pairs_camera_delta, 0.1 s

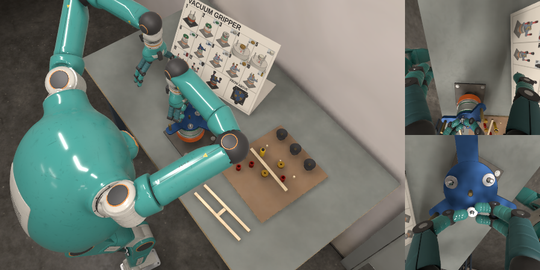R -75 -74 1381, 1 51 86, -43 78 -46, 11, tips 0 -16 130, 12 11 131, -12 12 131. L -163 -230 1439, 0 51 86, 82 -49 30, 126, tips 0 84 140, 12 -83 141, -12 -83 141. Base. Camera 1284, 0 -51 -86

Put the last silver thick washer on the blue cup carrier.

R: position x=+1 y=+1 z=+2 grip=-11 thumb thumb_x=+0 thumb_y=+3 thumb_z=-1 index index_x=+0 index_y=-1 index_z=+0 middle middle_x=+0 middle_y=-2 middle_z=-1 | L: position x=+0 y=+0 z=+0 thumb thumb_x=+0 thumb_y=+1 thumb_z=+0 index index_x=+0 index_y=+1 index_z=+0 middle middle_x=+0 middle_y=+0 middle_z=+0 | base forward=+0 left=+0 turn_left=+0.0
